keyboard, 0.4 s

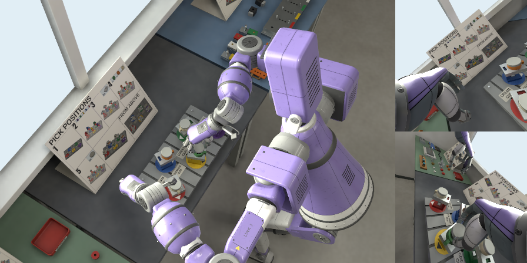R 40 1484 705, 0 100 0, -97 0 -26, 31, tips 16 23 124, 25 69 125, 7 69 125, -10 43 56. L -166 1442 512, 0 100 0, 76 0 -66, 53, tips 15 -13 124, 24 -80 125, 6 -81 125, -10 -40 66. Base. Camera 1623, 2 89 46, 100 -2 0

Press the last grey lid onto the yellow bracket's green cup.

R> d1 f3 x15
